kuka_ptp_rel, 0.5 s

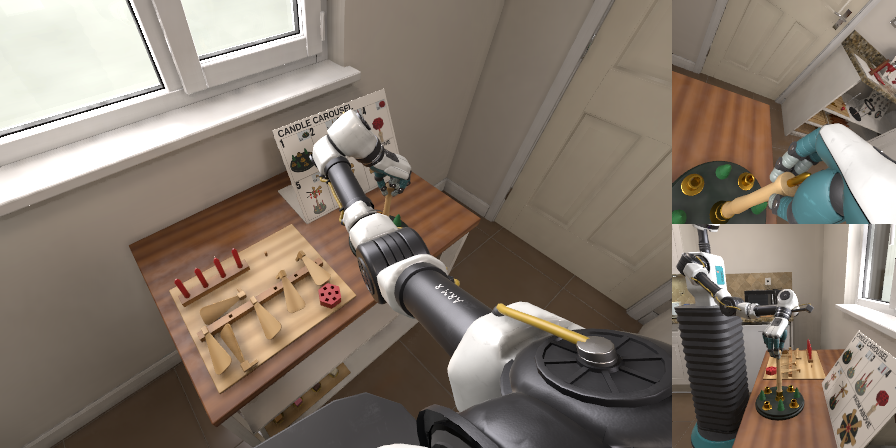R joints 46 11 48 -32 -100 93, 539 -447 992, -2 -3 -100, -28 -96 4, 7, tips 14 35 125, 23 58 125, 6 56 125, -10 43 56, -22 42 51. Torso joints 461. Base. Head -28 49. Camera 61 -40 1560, 58 -31 -75, -47 -88 0

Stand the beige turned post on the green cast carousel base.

PTP_REL {A1 7.45, A2 -0.32, A3 -13.71, A4 1.08, A5 -1.43, A6 12.74}
GRIP(0.0)
